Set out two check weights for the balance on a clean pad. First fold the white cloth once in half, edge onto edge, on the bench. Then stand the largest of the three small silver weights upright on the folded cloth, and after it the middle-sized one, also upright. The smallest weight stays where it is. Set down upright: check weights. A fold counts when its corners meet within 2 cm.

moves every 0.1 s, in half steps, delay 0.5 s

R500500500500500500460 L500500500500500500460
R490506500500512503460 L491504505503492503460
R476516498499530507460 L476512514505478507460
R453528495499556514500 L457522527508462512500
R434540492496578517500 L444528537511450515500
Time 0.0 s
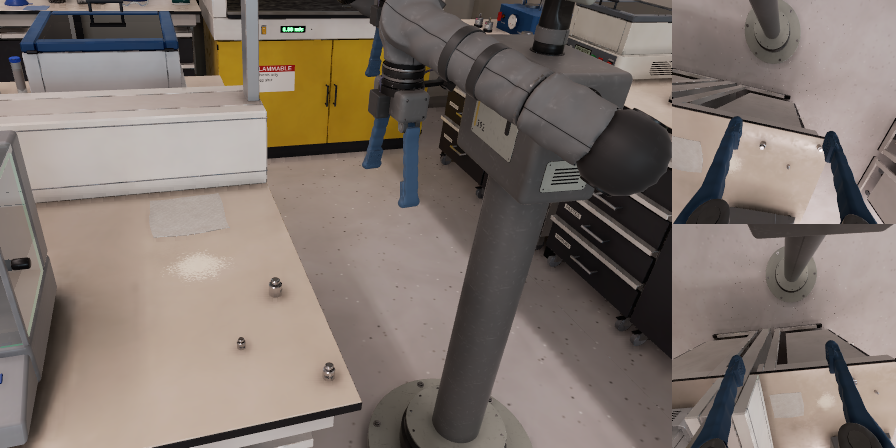C532 R535595537500600500536500407124e515555614 L531609449500600500536500407124e589565393

R421546492494594523500 L433534543517440517460
R414550491490602525460e486534499 L425536547520432519460
R413552493486606527460 L418540549523428519460
R411552492481606526460 L416540552526426519460
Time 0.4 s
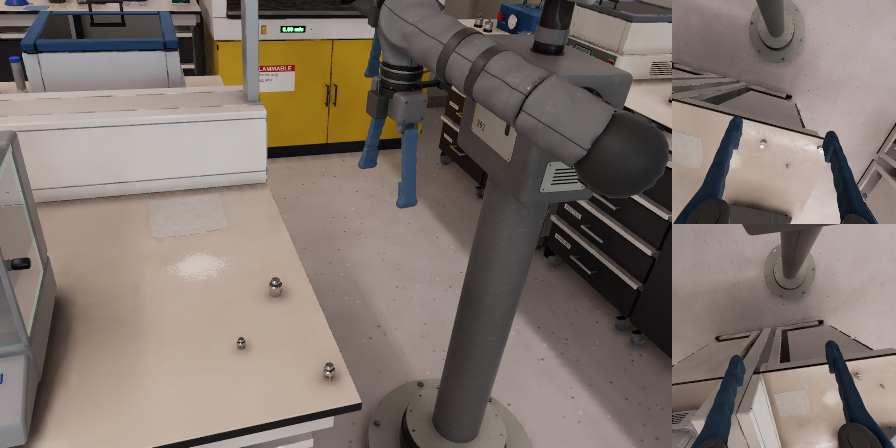C532 R533596537498600500527500404124e515556614 L529610451498600502542502409117e589566393

R411552492477604528469 L416542552530426517460
R412552490474604528500 L416540552533426517479
R412552490471602528500e483556496 L416540552535426514500
R412552490467602527500e485552496 L416540552537428512500
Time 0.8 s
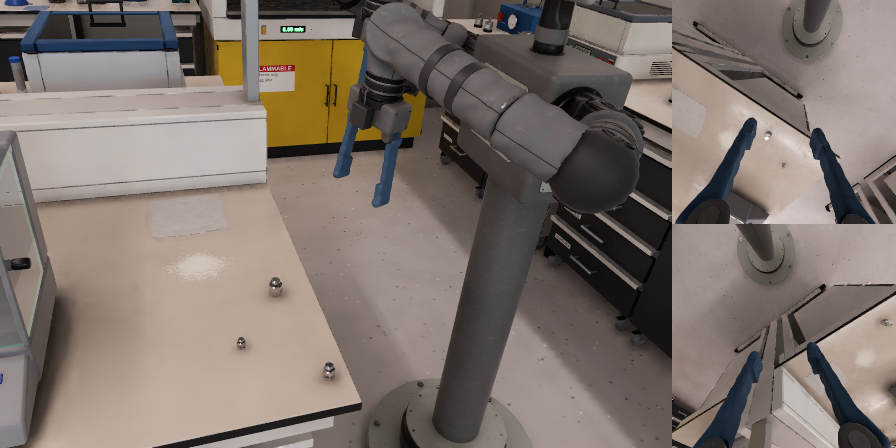C532 R521603535486599501476497403065e514559614 L519616457488599507569514429080e583572394

R411552492463600529500e490540500 L414540554540430512500
R411552492459600528500e495526503 L416540552542430512500
R411552492456598528500e497520503 L416540552544432510500
R411550492453596529500e497514500 L416540552548432508500
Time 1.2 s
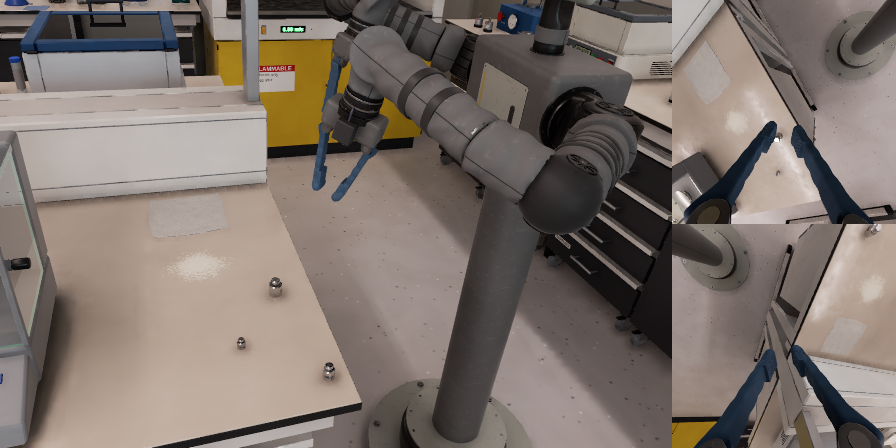C532 R507612533472596501428480434024e511566613 L505622466474596515589529466024e577581396

R414550491450594529500e498506499 L416540552549434507500
R414550491445592530500e500498497 L416540552550436505500
R412550490442590530500e499492494 L417542551553438505500
R412552490439588530500e499492489 L417542551554440503500
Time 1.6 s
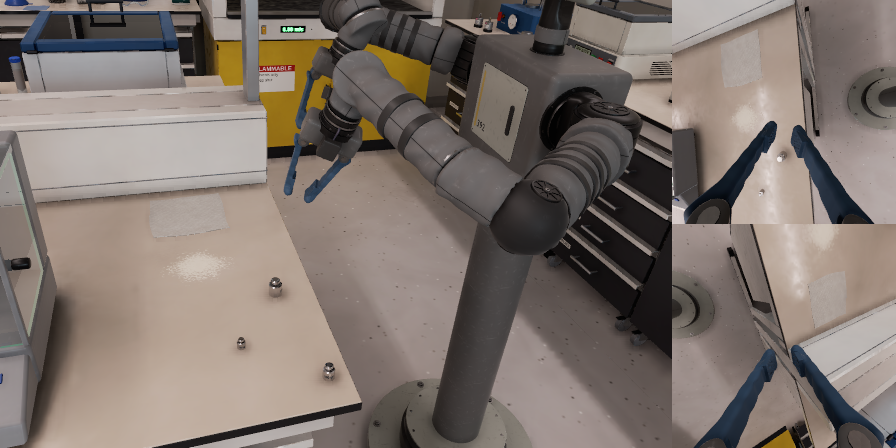C532 R492620532459591502409460488024e509573613 L491629474462590522592537510024e570592400

R412552490435586529500e497492485 L420544550557442503500
R414552491432582529500e497494479 L421546549557444500500
R416552495429580530500e497496479 L427550548548454501500
R417554497427578528500e495500475 L432550545533468501500
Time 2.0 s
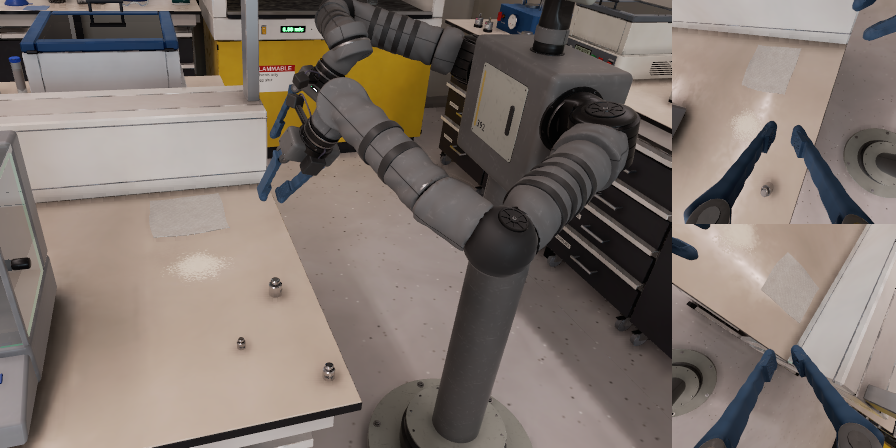C532 R478629530446584502426451546024e508574612 L477635482450582529580531551024e565605405

R419558501438564524500e494502472 L439552540519482502500
R419564504455544517500e494506472 L443552538509490502500
R420568506475522511500e492520478 L450552536
R421572510488510505500e490536487 L455550533502498501500
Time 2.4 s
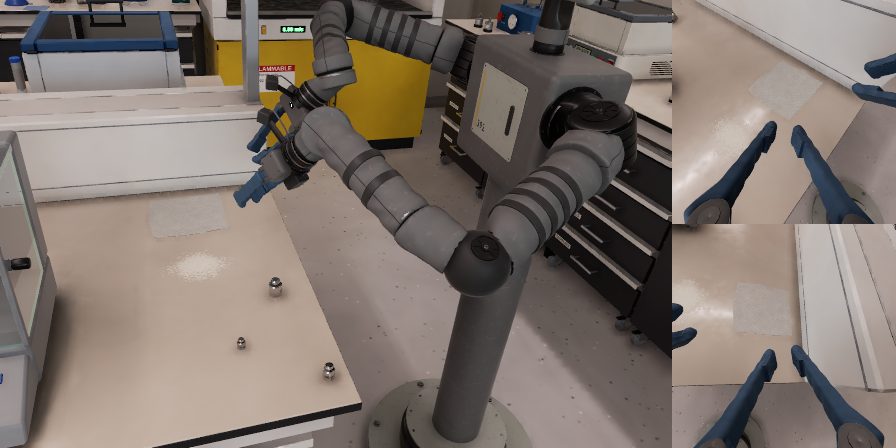C532 R464637529435576503466468588024e508573610 L464642490440572535558510581024e562620413

R431568511 L462544528
R447556511 L469536521
R465538508 L480526515
R481520505 L491514508
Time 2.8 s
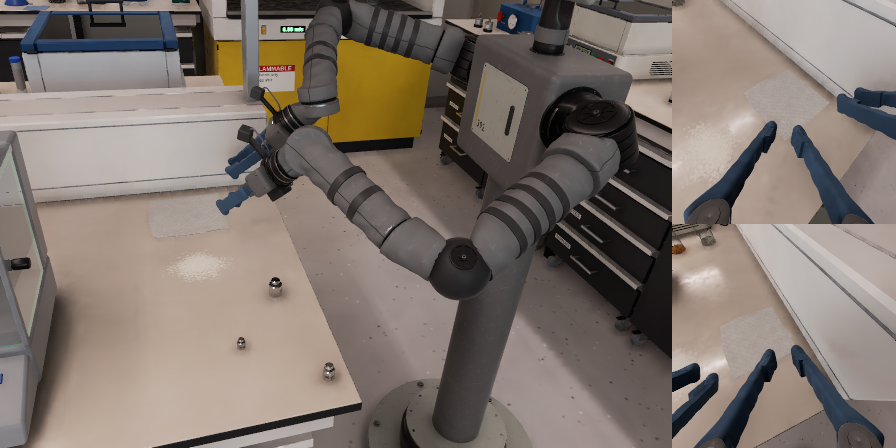C532 R451647529427568503501497600024e507573605 L454651497436568536549500587024e559630422

L496506505
hold
hold
hold
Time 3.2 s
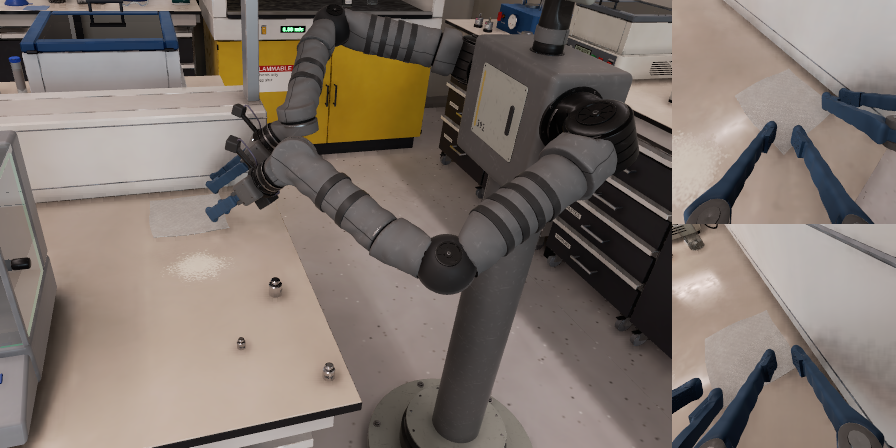C532 R440657530426567503504500600024e506579603 L448658501435567536548500587024e556633429

hold
R503506500 L500504500
R504510498 L500510503
R505514497 L500514503
R504514495 L501514506
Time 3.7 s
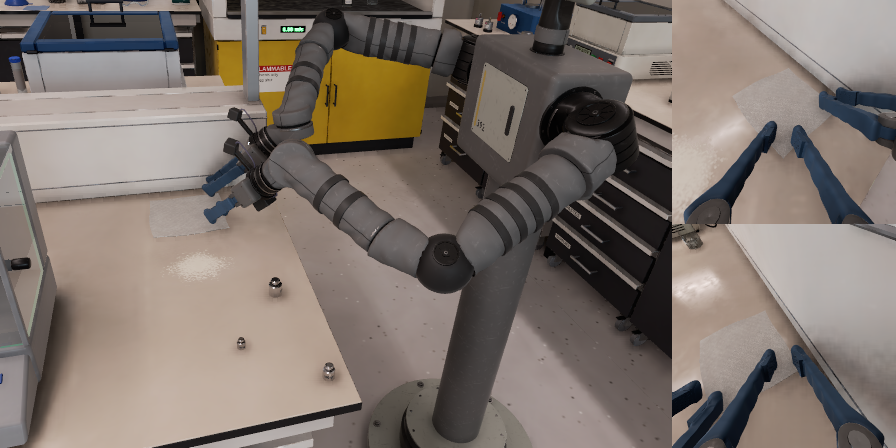C532 R438659530426567503504500600024e505582603 L447659502435567536548500588024e555634431

R503514497 L500514503
R501514498 L502514501
R500516500 L500516500
R500516500 L500516500
R500516500 L500516500
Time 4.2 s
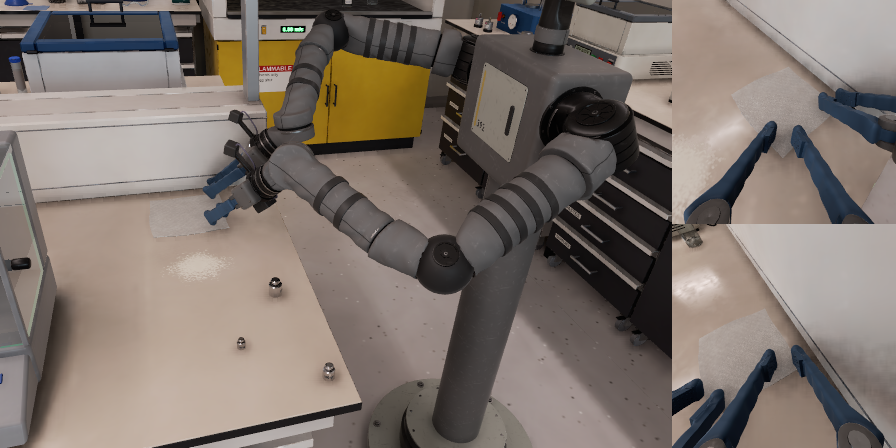C532 R439660530426567503504500600024e505582603 L447660503435567536548500588024e556634431

R500500500 L500500500
hold
hold
hold
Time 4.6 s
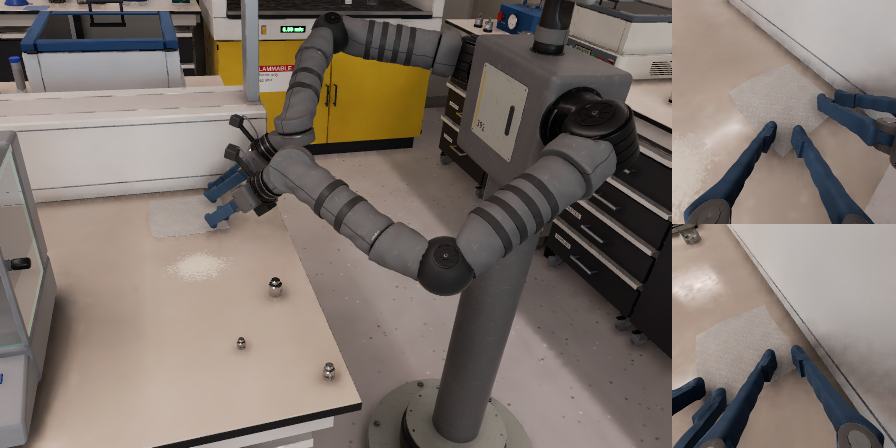C532 R439663530426567503504500600024e505584602 L447663503435567536548500588024e556636431

hold
hold
R502504501 L500502500
R500508500500500500494 L500506500500500500494
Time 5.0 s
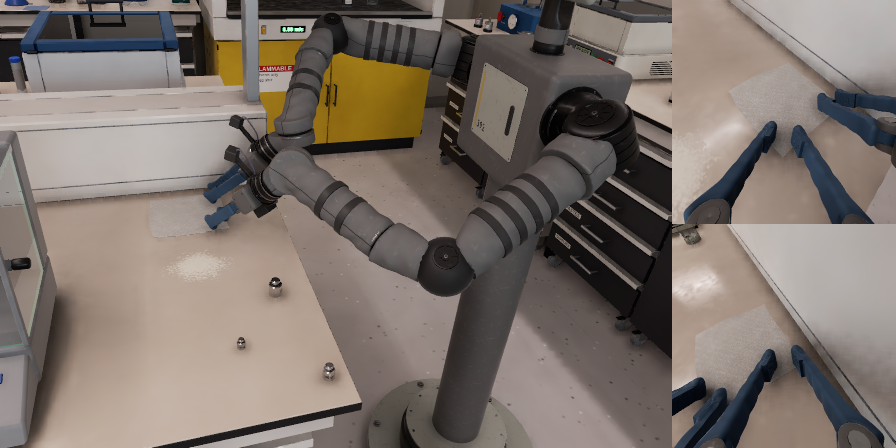C532 R439663530426567503504500600024e505584602 L447663503435567536548500588024e556636432

R501508498 L500506503
R501508496500500500490 L502506504500500500490
R499508494 L503506505
R499508494500500500495 L505506507500500500495
R499508492 L505506507
R501508493501500498497 L505506507500500500497
R499508492 L504506508
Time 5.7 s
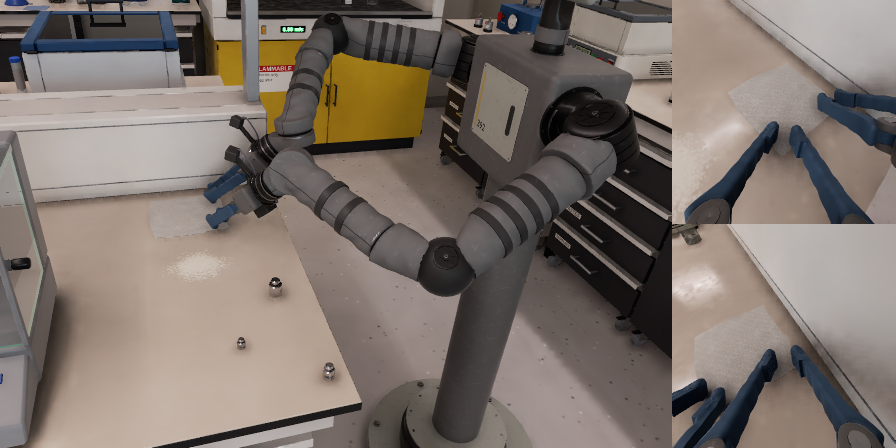C532 R439663530426567503504500600016e505584602 L447663503435567536548500588014e556636432

R501508493501500498505 L503506505501500498506
L503506505
L502506504
hold
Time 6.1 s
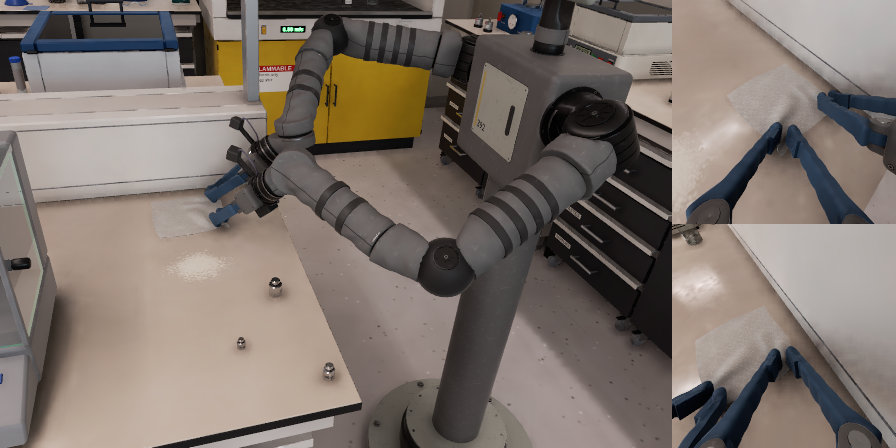C532 R439663529425566503504500600003e505585601 L448663504435567536548500588003e556637432

hold
hold
hold
R501504498 L500502503
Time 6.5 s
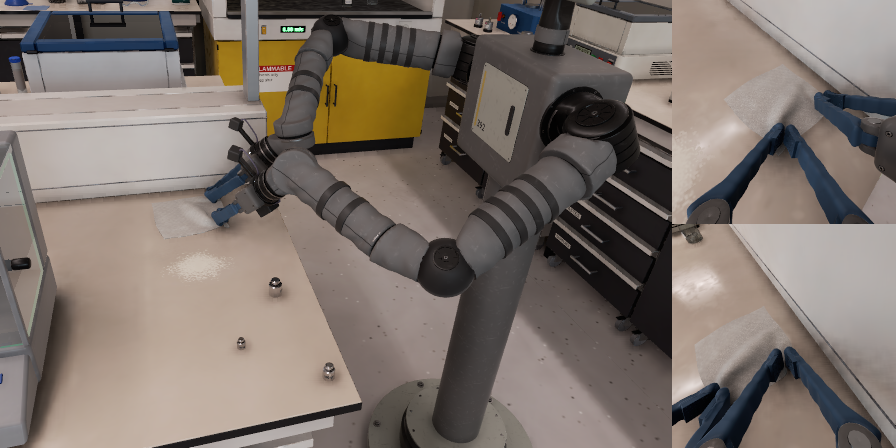C532 R439663528426567503504500600003e505585600 L448663505435566536548500588002e556637432

R501500498498500499495 L500500503498500499495
hold
R500500500
L500500500
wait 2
R498496499 L500496500
R499476494 L500478497
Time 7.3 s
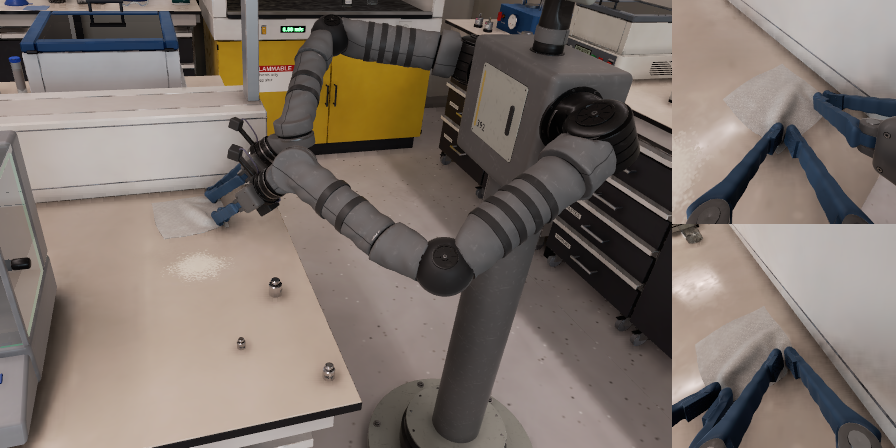C532 R439663527426567503504500600002e505585600 L449663505435567536548500588001e556636432

R499450489 L498452493
R503422484 L502424488
R505402481 L504404485
R514388480 L513392485
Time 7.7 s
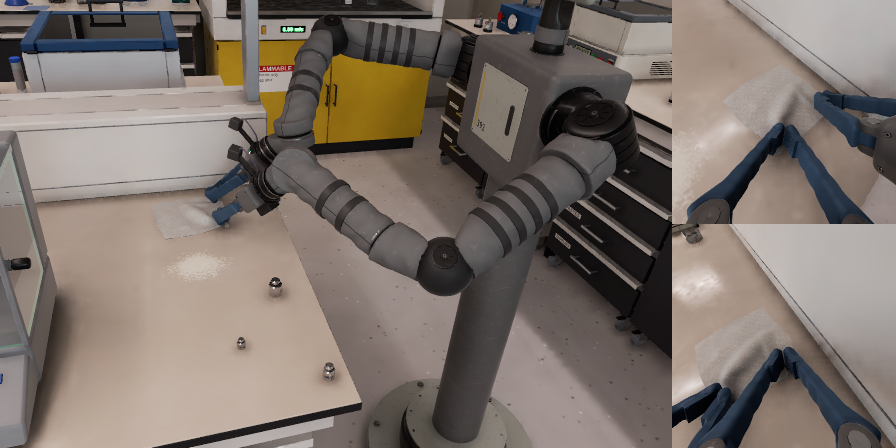C532 R439663528426567503504500600001e505585600 L449663505435567536548500588000e556636432

R521380481e515422497 L521384487
R528378484 L527384486
R527380486 L527390486
R516404484 L513420485
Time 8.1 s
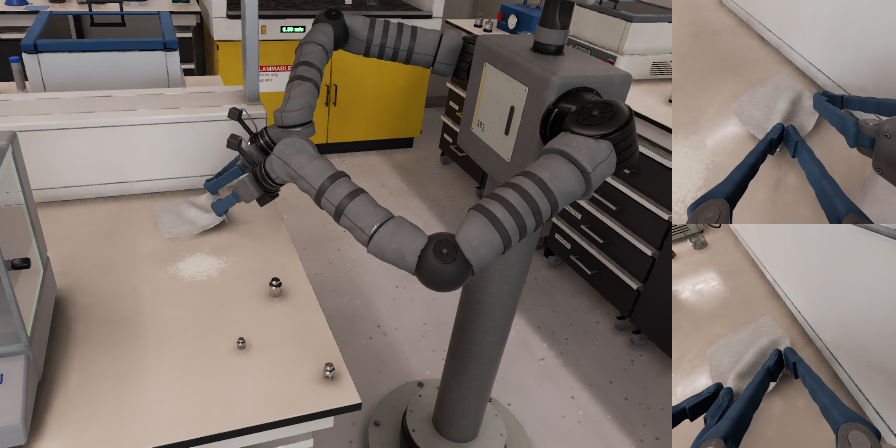C532 R439655526426567502504500600001e505581600 L449656504435567536548500588000e555633431

R497438482 L492456481
R477484481 L472502480
R462524479 L460532480
R456550482 L456552484
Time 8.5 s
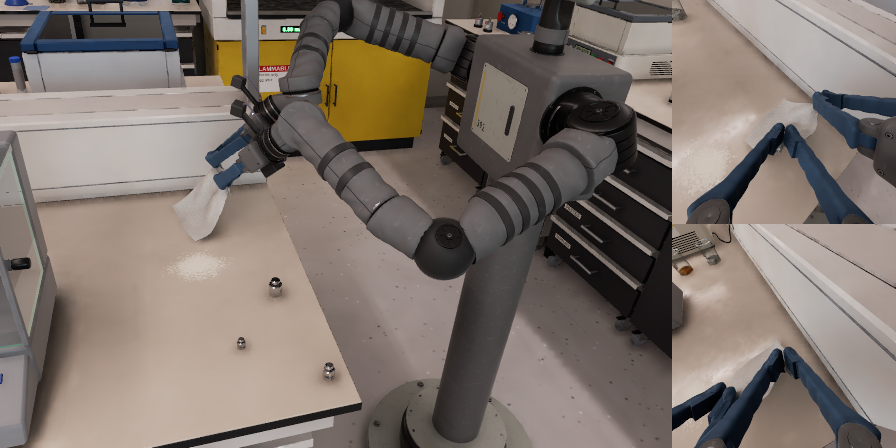C532 R443634523426567502504501600001e508567600 L452635501435567536548500588000e553621425

R451560483 L453558485
R450562485 L453560485
R452562486 L453560485
R456556487 L459554484
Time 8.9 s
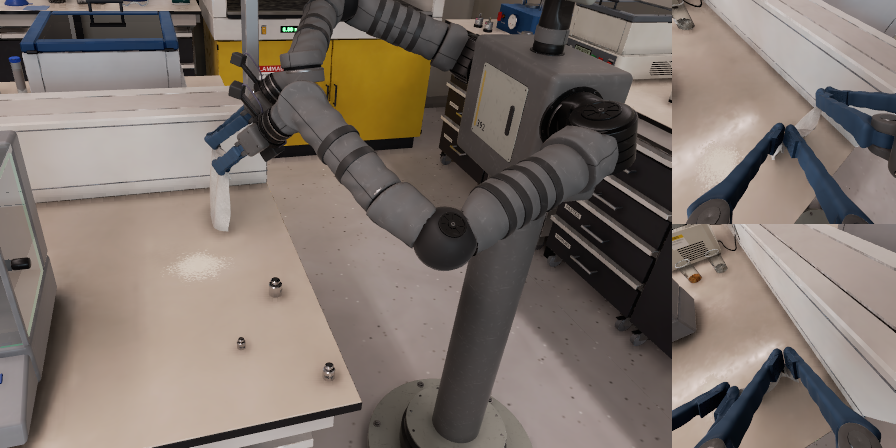C532 R442627520426567503504500600001e509563598 L451630499435567536548500588000e552618424

R466546488 L466544488
R478528492 L478528492
hold
hold
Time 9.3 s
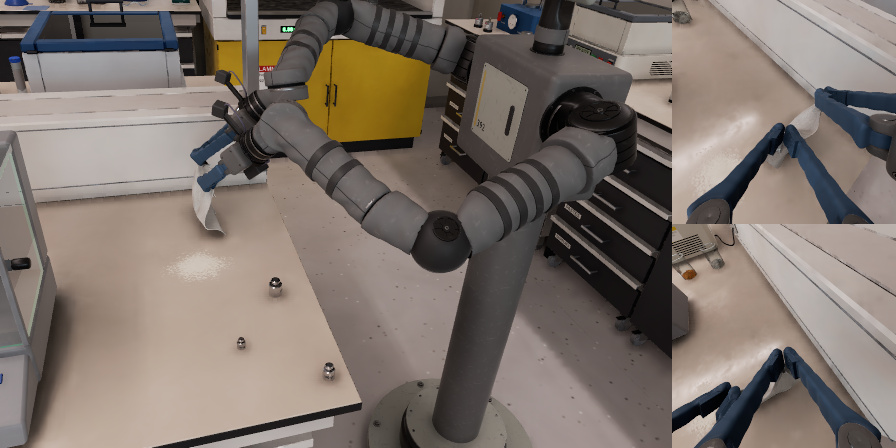C532 R434636517426567503504500600001e507570593 L443640496435567536548500587000e551621427

hold
hold
hold
hold
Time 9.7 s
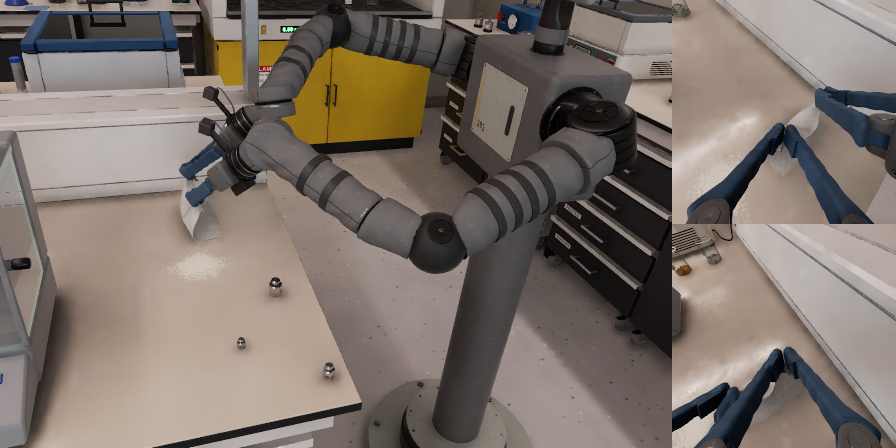C532 R429643515426567503504500600001e505577589 L438647494435567536548500587000e550624431

hold
hold
hold
hold
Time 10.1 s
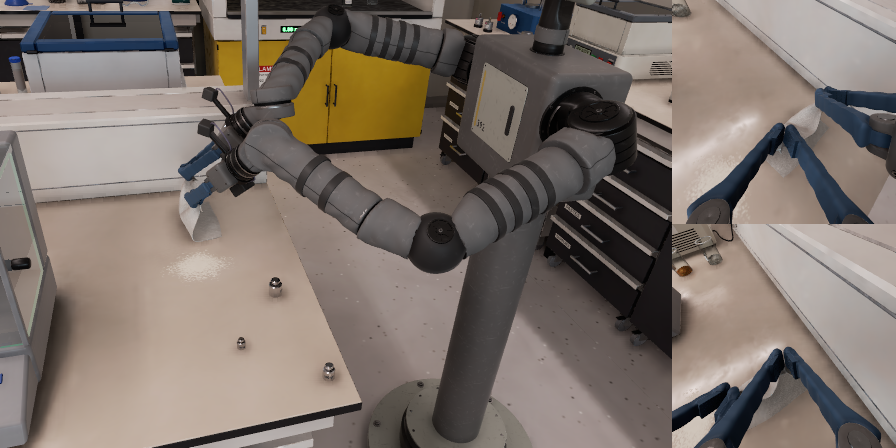C532 R429643515426567503504500600001e505577589 L438647494435567536548500588000e550624431

hold
hold
hold
hold
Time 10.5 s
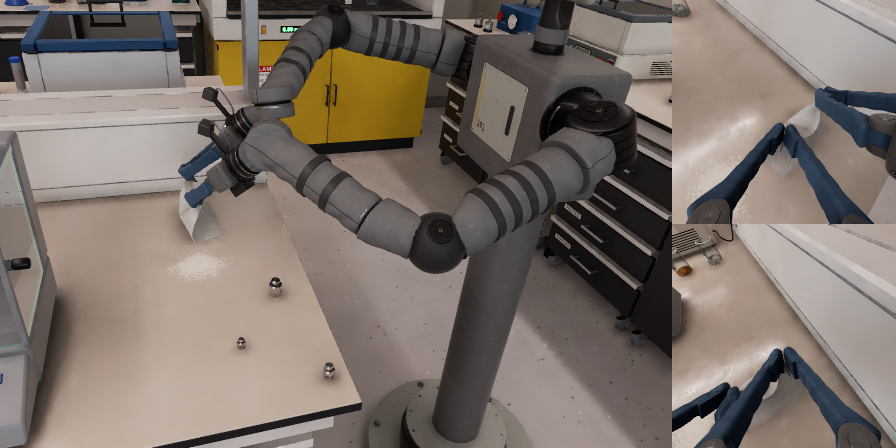C532 R429643515426567503504500600001e505577589 L438647494435567536548500588000e550624431

hold
hold
hold
hold
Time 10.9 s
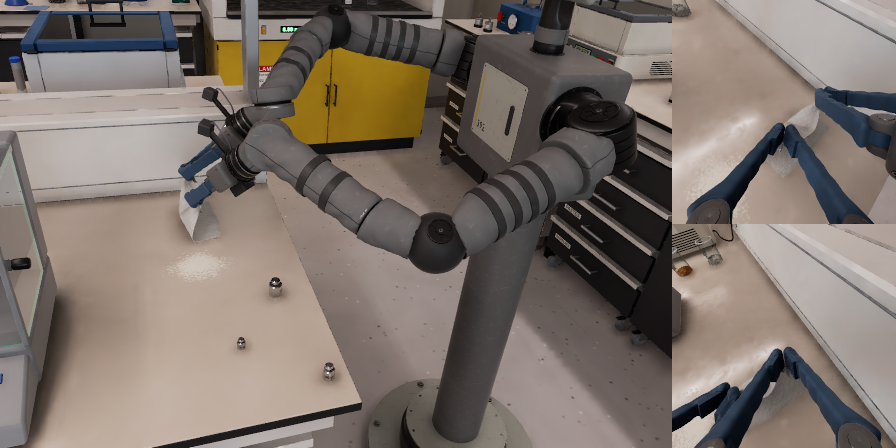C532 R429643515426567503504500600001e505577589 L438647494435567536548500588000e550624431

hold
hold
hold
hold
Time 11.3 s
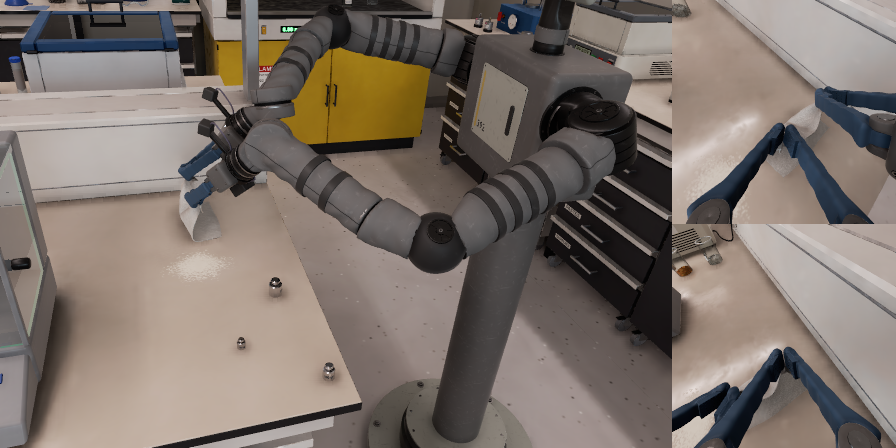C532 R429643515426567503504500600001e505577589 L438647494435567536548500588000e550624431

hold
hold
hold
hold
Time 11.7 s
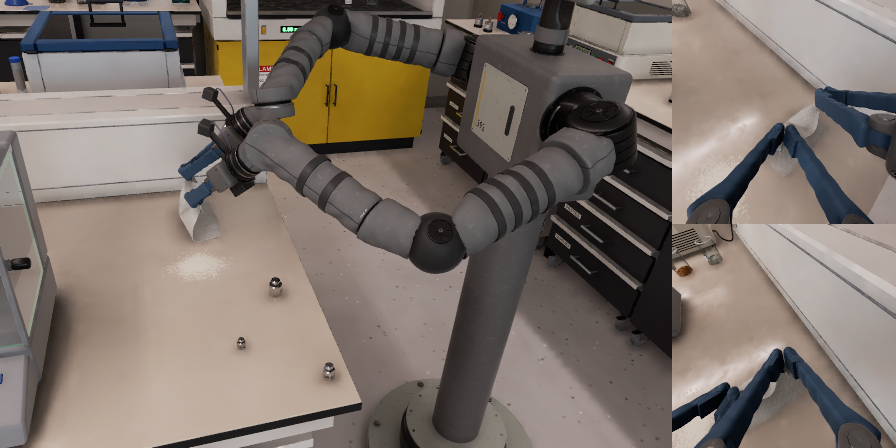C532 R429643515426567503504500600001e505577589 L438647494435567536548500588000e550624431

hold
hold
hold
hold
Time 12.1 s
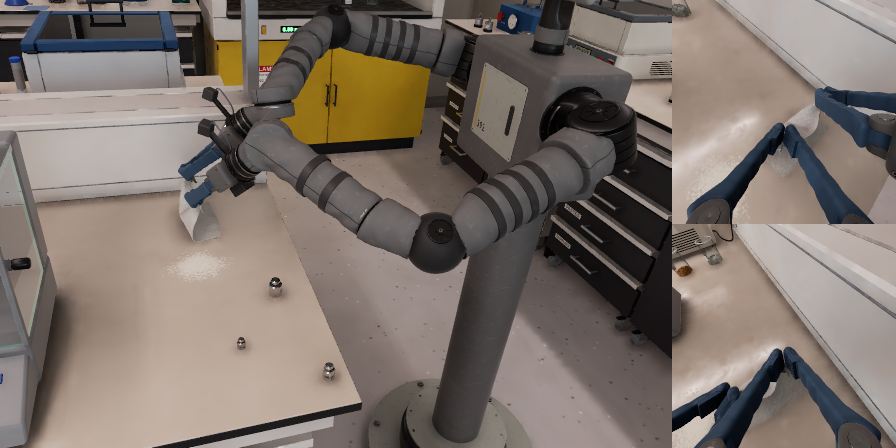C532 R429643515426567503504500600001e505577589 L438647494435567536548500588000e550624431

hold
hold
hold
hold
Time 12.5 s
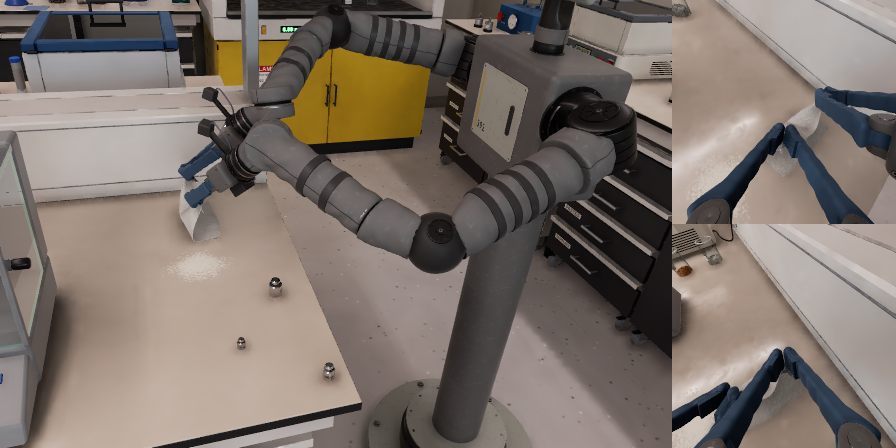C532 R429643515426567503504500600001e505577589 L438647494435567536548500588000e550624431

hold
hold
hold
hold
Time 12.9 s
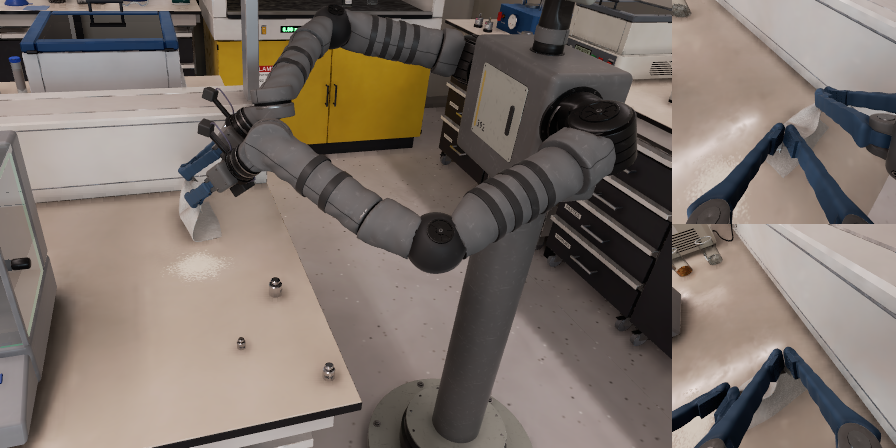C532 R429643515426567503504500600001e505577589 L438647494435567536548500588000e550624431

hold
hold
hold
hold
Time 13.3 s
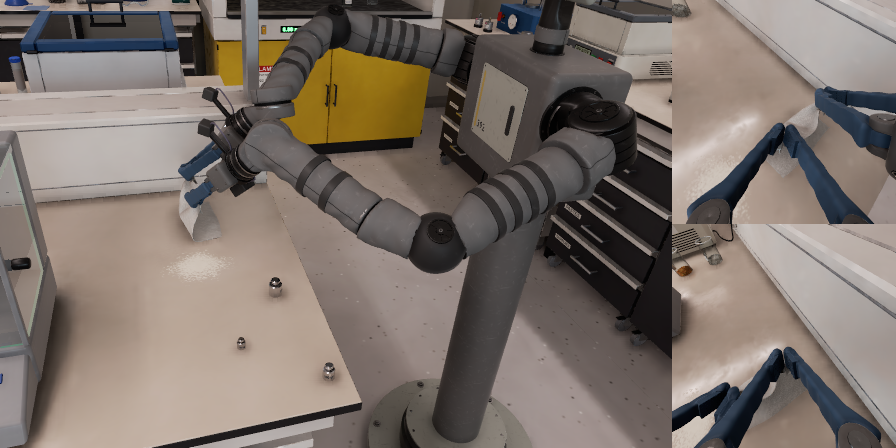C532 R429643515426567503504500600001e505577589 L438647494435567536548500588000e550624431

hold
hold
hold
hold
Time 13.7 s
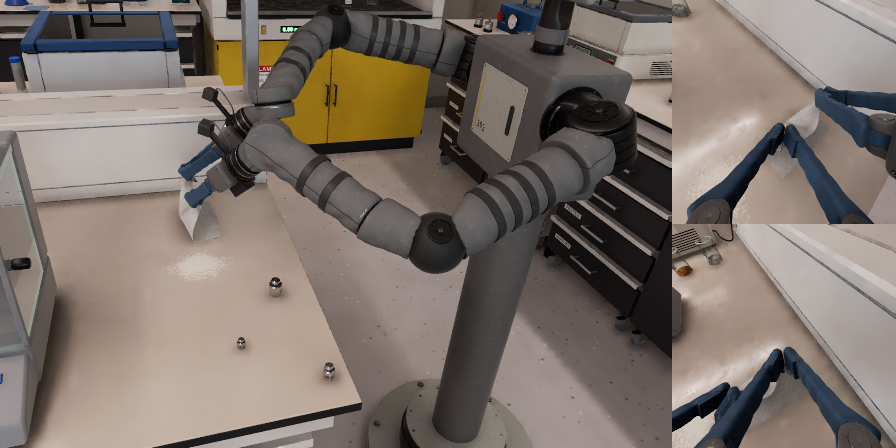C532 R429643515426567503504500600001e505577589 L438647494435567536548500588000e550624431

hold
hold
hold
hold
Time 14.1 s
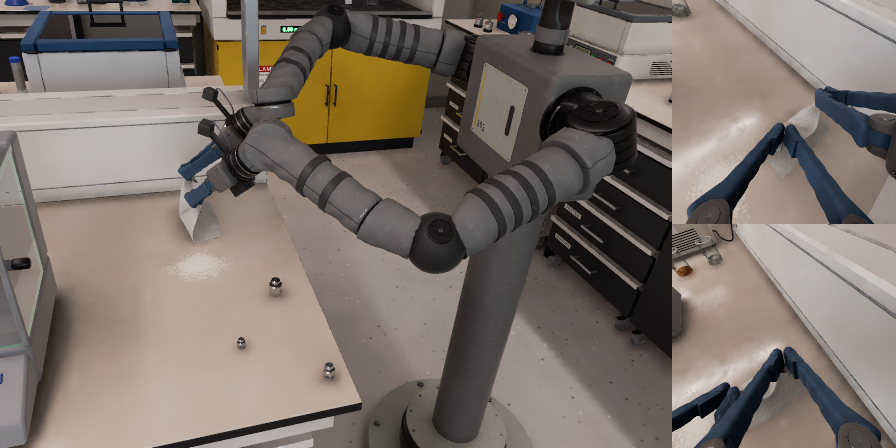C532 R429643515426567503504500600001e505577589 L438647494435567536548500588000e550624431

hold
hold
hold
hold
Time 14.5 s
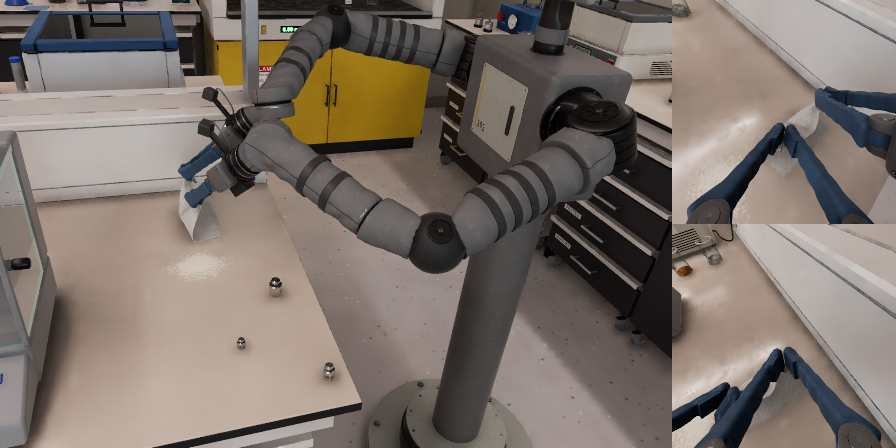C532 R429643515426567503504500600001e505577589 L438647494435567536548500588000e550624431

hold
hold
hold
hold
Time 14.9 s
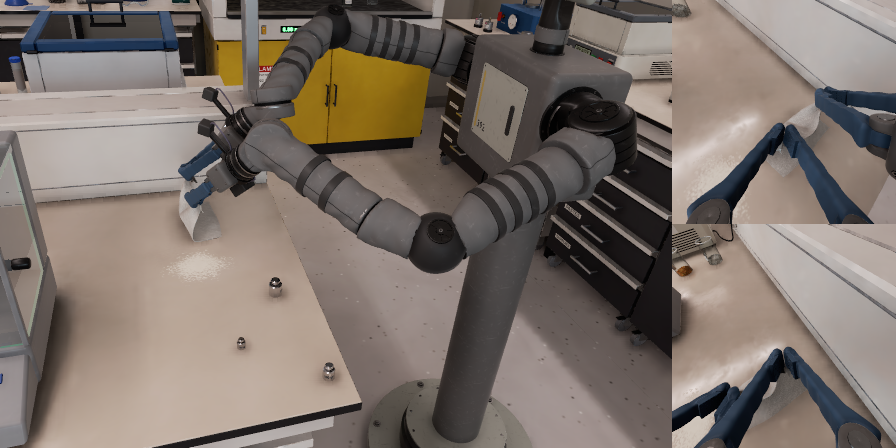C532 R429643515426567503504500600001e505577589 L438647494435567536548500588000e550624431

hold
hold
hold
hold
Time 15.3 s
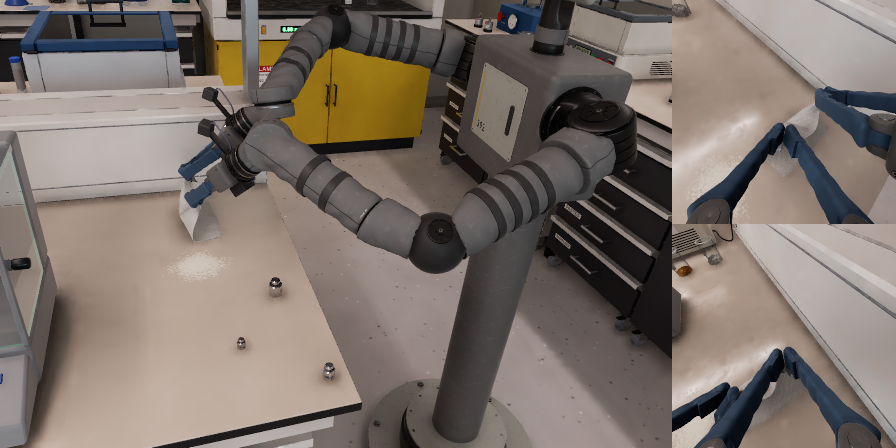C532 R429643515426567503504500600001e505577589 L438647494435567536548500588000e550624431

hold
hold
hold
hold
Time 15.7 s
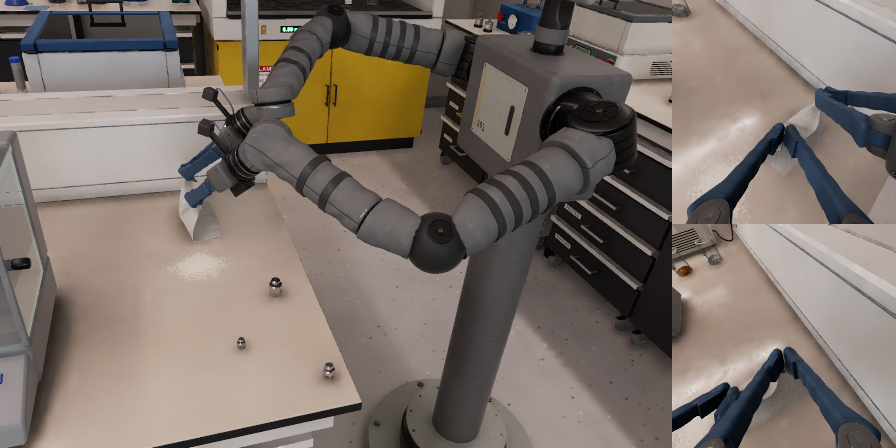C532 R429643515426567503504500600001e505577589 L438647494435567536548500588000e550624431

hold
hold
hold
hold
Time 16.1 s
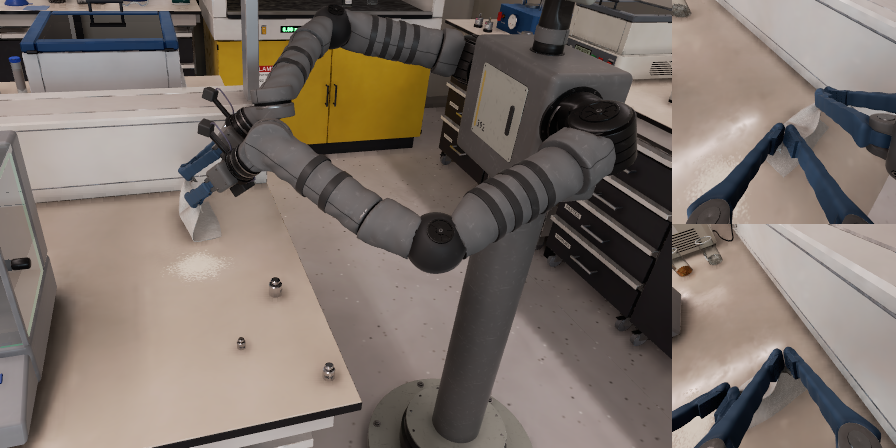C532 R429643515426567503504500600001e505577589 L438647494435567536548500588000e550624431

hold
hold
hold
hold
